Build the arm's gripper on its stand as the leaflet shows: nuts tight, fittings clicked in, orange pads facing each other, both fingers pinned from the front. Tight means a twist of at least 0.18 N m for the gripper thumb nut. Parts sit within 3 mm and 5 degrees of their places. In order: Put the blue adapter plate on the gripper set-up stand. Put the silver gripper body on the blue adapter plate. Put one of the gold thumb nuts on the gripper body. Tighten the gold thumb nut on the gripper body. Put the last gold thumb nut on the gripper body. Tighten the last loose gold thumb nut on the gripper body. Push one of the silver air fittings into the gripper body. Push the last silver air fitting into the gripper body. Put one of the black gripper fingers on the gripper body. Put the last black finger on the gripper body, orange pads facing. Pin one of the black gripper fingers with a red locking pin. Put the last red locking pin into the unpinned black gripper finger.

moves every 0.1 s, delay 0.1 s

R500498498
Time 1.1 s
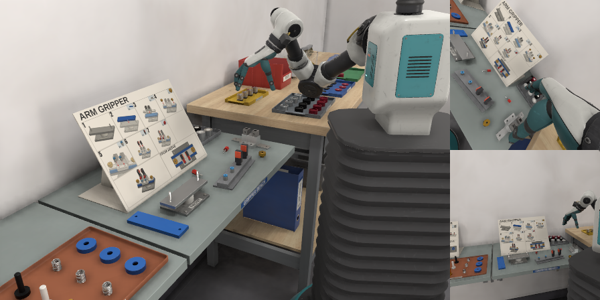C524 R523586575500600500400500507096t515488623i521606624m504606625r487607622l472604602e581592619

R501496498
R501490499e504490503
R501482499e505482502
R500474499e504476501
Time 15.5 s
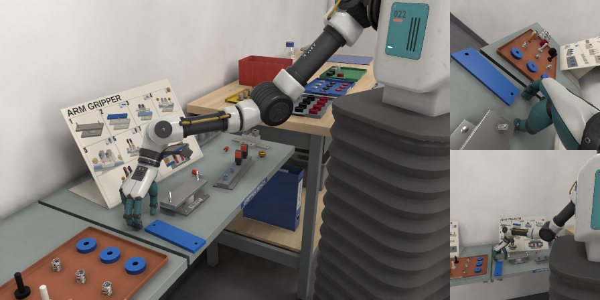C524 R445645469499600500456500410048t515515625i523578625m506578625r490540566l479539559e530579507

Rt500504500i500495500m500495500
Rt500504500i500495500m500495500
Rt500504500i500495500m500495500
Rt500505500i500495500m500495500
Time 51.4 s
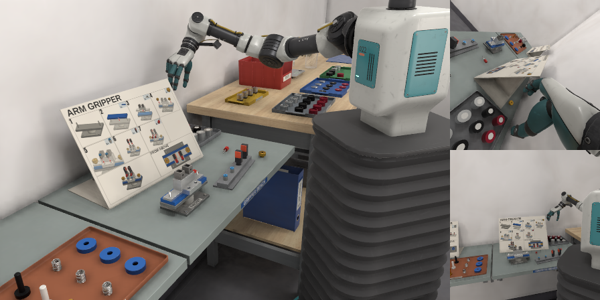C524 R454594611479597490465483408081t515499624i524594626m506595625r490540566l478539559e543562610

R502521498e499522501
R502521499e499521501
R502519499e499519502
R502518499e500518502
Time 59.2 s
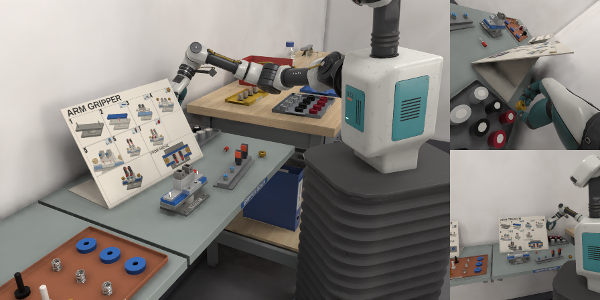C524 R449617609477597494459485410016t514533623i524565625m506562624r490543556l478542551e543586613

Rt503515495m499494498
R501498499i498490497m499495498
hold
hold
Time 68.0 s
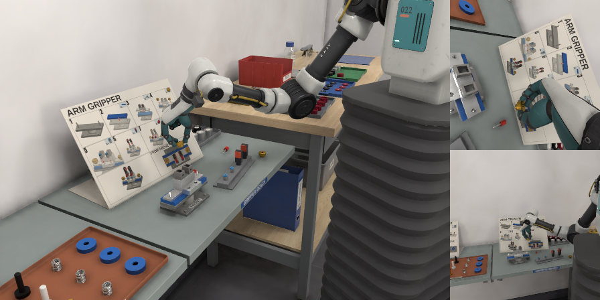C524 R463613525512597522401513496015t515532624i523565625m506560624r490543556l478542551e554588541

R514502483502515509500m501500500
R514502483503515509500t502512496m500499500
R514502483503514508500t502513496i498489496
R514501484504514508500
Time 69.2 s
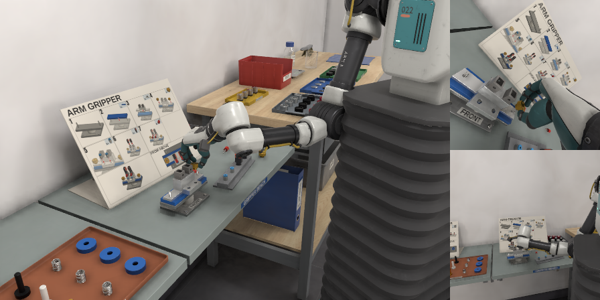C524 R477624507496595531414481547015t515532624i523565625m506561624r490543556l478542551e572594514

Rt502515496m500498500
hold
hold
R500498500t503512496i499489497m500499499
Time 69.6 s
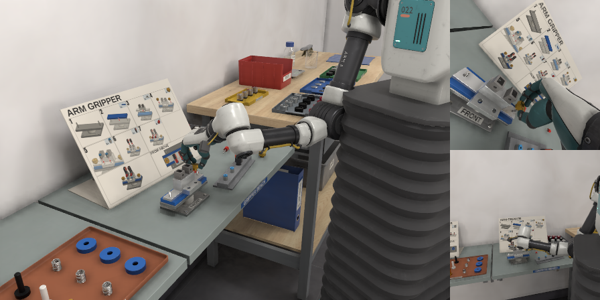C524 R477624507496595531414481547016t515532624i523565625m506561624r490543556l478542551e572594514

Rt502510497i499490498m501500500
Rt502508498i499492498m500501500
Rt502507498
Rt502506499i499493498m500501501
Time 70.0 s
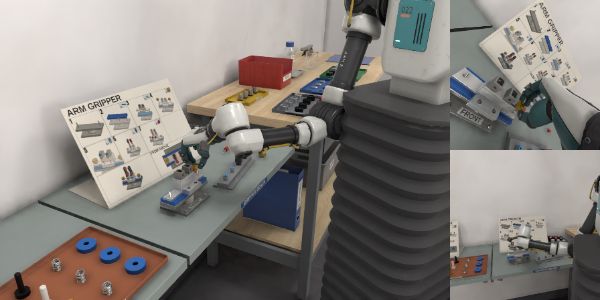C524 R476624507496595531414481547016t515532624i524565626m506561624r490543556l478542551e572594514

Rt502505498m500502501
R501499499502500499500r499500501
R502499499505500498500t501505499i499494499
R503499499508500497500t501508498i499493498m500499499r500499501l501499501
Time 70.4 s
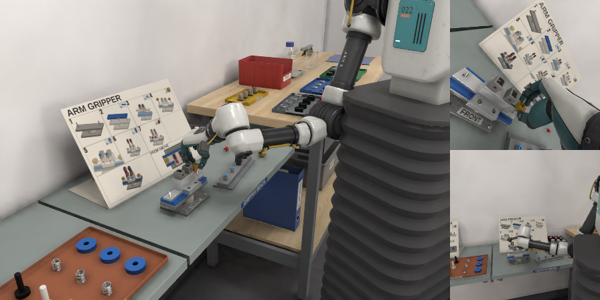C524 R476624507496595532414481547018t515531624i524565625m506563625r490543556l478542551e572594513

R504500498509500496500t502513497i498491498m500494498
R504500498510500496500
R503500498509500497500m500496499r500501499l500501499
R502500499507500498500t502509497i499492497m500499499
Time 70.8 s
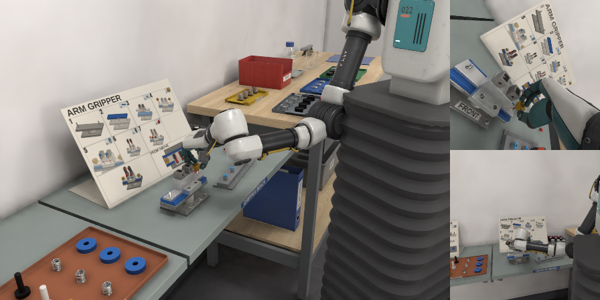C524 R478624507501590544413479545016t515532624i523565626m506560624r490542557l479541552e570592510

R502500500t501506498i499493498m500501500
R502501500t501504499i500494499m500502501l500500501
R502501499500500500500t501506499i499494499m500501501r500499501
R502501499t501508498i499493498
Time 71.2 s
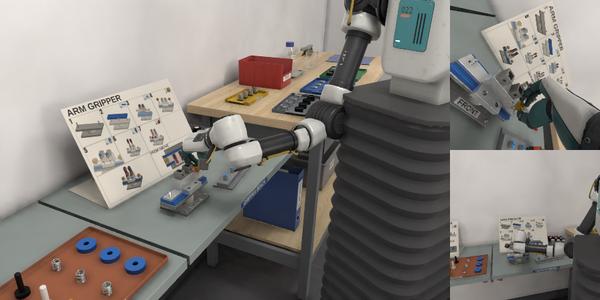C524 R478625508503587550413478543017t515531624i524565626m506561624r490543556l478542551e570592509

R501502500t501506499
Rt501504499i499495498l501499500
Rt501503499i499496499r500500501l501499501
Rr500499502l501499502
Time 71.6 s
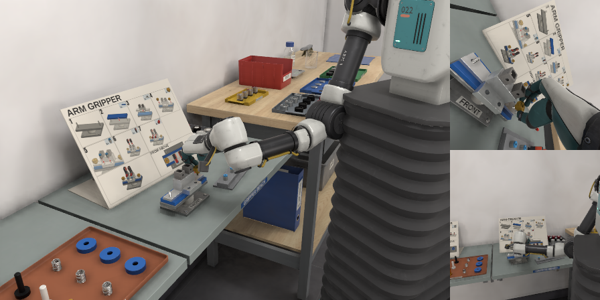C524 R478626508503587550413478543017t515531624i524565626m506561625r490542557l478542552e570592509

Rt500505499r500499502
Rt500507498i500495498m500499499
R502499499t500508498i499494498m500498499r500501499l500500499
R502501499l500501499
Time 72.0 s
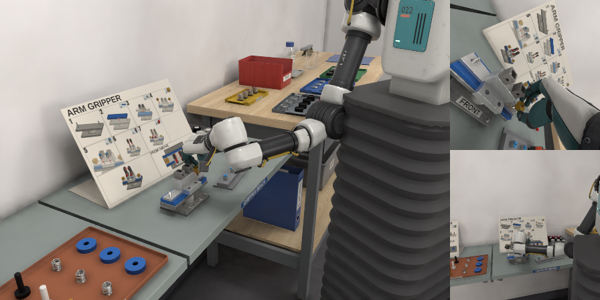C524 R478626508503587550413478543017t515531624i524565626m506561625r490541559l479540554e570592509

R502502500t502510497i499493498m500498499r499501498l500501498
Rt502511497i499492498m500497499
Ri499491498r500501498
Rt502511497
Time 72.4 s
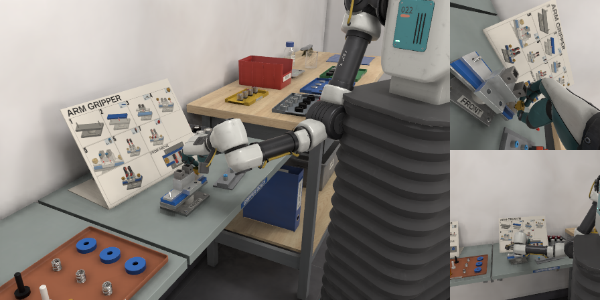C524 R478627508503587550413478543016t515532624i524565625m506560624r490543557l478541552e570592509

Rl500500499
Rt500505499i499495499m500499500
Rt500499500i499500500m501500500r500500501l500500501
Rt500497500i500502500m500502500l500500501
Rt500496500i500504500m500505500
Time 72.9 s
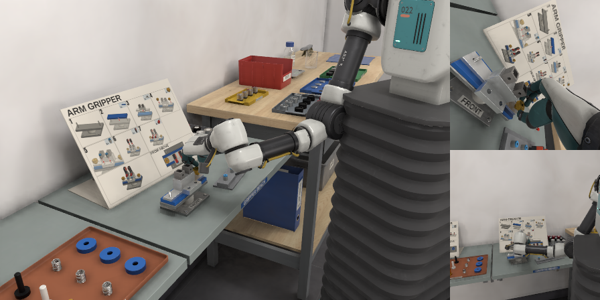C524 R478627508503587550413478543017t515532624i524567626m506561624r490543556l478541551e570592509

Rt500492500i500506499m500509500r500499502l500500501
Rr499500503l500500503
Ri499501500m500505501r500498505l501498505
Rt500498500r500499504l501499503
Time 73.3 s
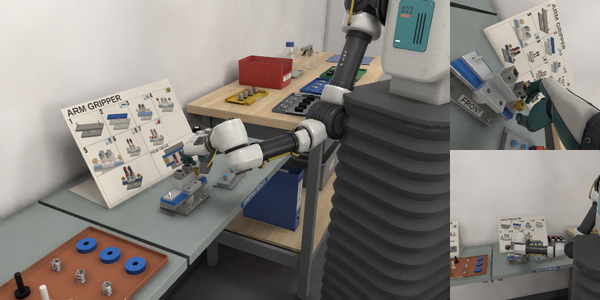C524 R478627508503587550413478543032t515524624i524573625m506569624r490543560l478541554e570592509

R501499500496500500500i500498500
R500499502489500501500r500500502l500500502
R500499503484500501500r500500502
R501498503483500501500
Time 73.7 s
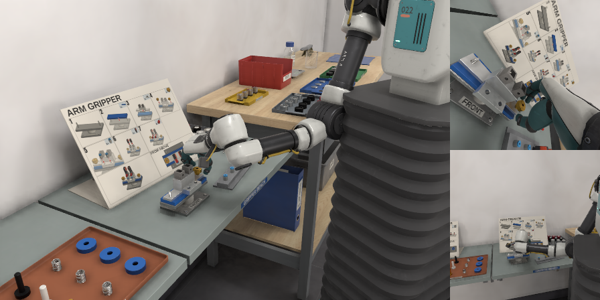C524 R478628508503591540413482545033t515523624i524571625m506571625r490541564l478540557e571593511

R501498504483500502500r500499501l501500501
R501499503482500502500r500499501
R501499503482500501500r500499501
R500499503482500501500l500499501
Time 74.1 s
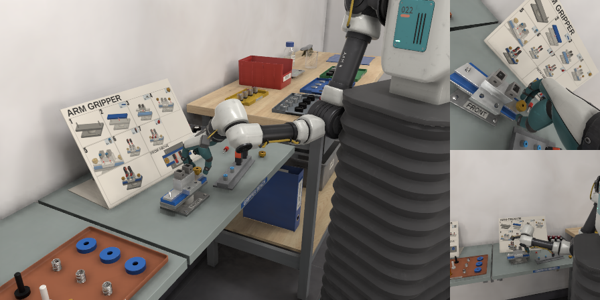C524 R478628508501599515413493548033t515523624i524571625m506571625r490541565l479540559e572595518

R493499501487500501500r500500501
R480499497494500501500
R487498490
R514498481
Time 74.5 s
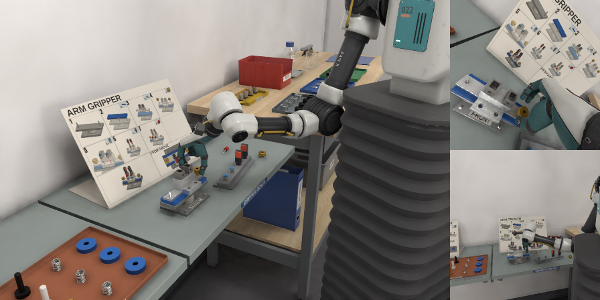C524 R473629508500600500413500549039t514518624i524571625m506571625r490540566l478539560e570595525

R533499489t501505500
R533499513t500501500
R514500531500500499500
R488501535m499487497
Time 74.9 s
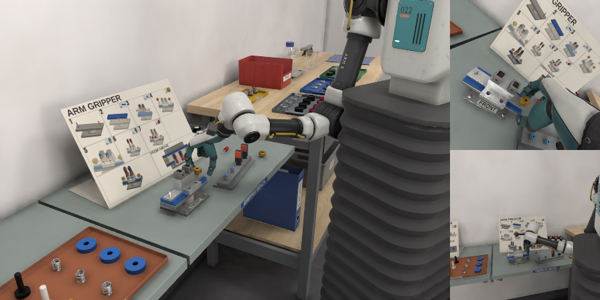C524 R482628507499600500413499548041t515523624i527581626m507577627r490540566l478539560e577597524

R471499515i497490499m500496499
R469497486i499497500m499500500
R489498468i499500500m500501500
R517497464i500501500
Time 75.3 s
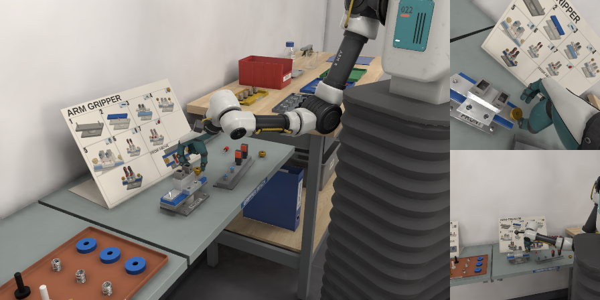C524 R474629513501600500413501549036t508519624i523570625m506570625r490540566l478539560e569595528

R531497482t513507501
R532499512t504503500
R513501531t500501500
R489502535m498486498
